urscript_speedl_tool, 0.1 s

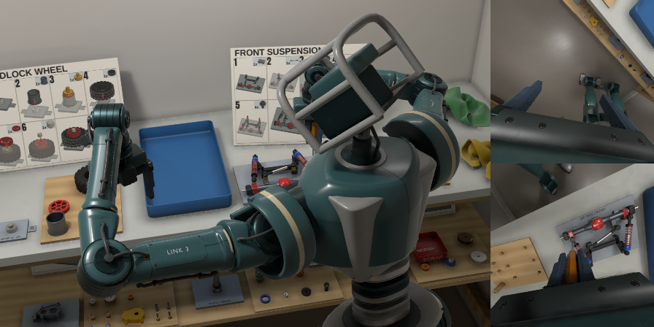R 150 1051 1587, 0 100 -1, -100 0 -2, 20. L -284 905 1139, 0 100 0, 79 0 62, 110. Base. Camera 1213, -2 58 81, 100 3 0

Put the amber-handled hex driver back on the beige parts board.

speedl(in_tool([-0.033, -0.108, -0.059, -0.01, -0.01, -0.87]), a=5) # right
rq_move(220) # right
speedl(in_tool([0.000, 0.000, 0.000, 0.00, 0.00, 0.00]), a=5) # left
rq_move(0) # left
set_base([0.000, 0.000, 0.00])
